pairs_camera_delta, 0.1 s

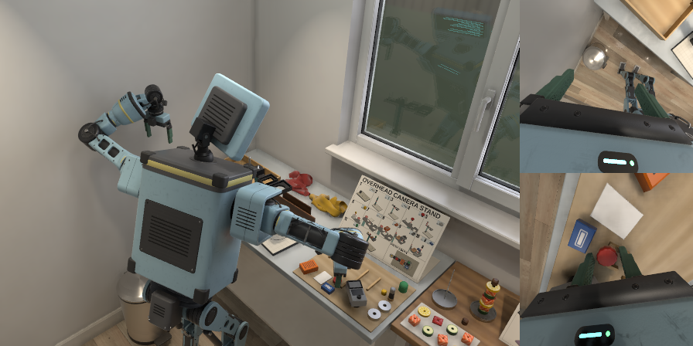R 311 429 1771, 0 84 54, 10 -54 83, 45. L -454 -162 2000, -1 83 56, 88 27 -39, 110. Base. Camera 1370, 0 -83 -55

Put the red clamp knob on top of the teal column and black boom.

R: position x=+1 y=+2 z=+1 rotation rx=+0.1 ry=+0.0 rz=+0.0 | L: position x=+0 y=+0 z=+0 | base forward=+0 left=+0 turn_left=+0.0
